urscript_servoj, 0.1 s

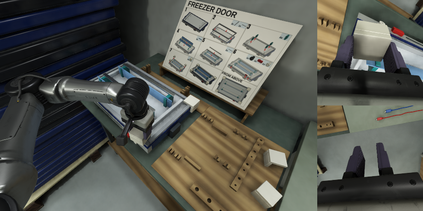R joints 122 78 -74 140 111 -104 66, 303 -321 383, 39 0 -92, -1 -100 0, 25. L joints 74 69 -71 130 -92 97 75, 385 309 161, 0 0 -100, -25 97 0, 57. Torso joints 303. Base. Head 44 48. Camera 217 54 623, 48 46 -74, 69 -72 0
servoj([2.1303, 1.3537, -1.2872, 2.4520, 1.9370, -1.8207, 1.1534]) # right
rq_move(186) # right
servoj([1.2900, 1.2065, -1.2432, 2.2749, -1.6010, 1.6847, 1.3048]) # left
rq_move(101) # left
set_torso([0.303])
set_base([0.000, 0.000, 0.0000])
set_head([0.7610, 0.8401])

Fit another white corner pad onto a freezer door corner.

servoj([1.2799, 1.1722, -1.2510, 2.2872, -1.6182, 1.6840, 1.2354]) # left
rq_move(127) # left
set_head([0.7593, 0.8403])
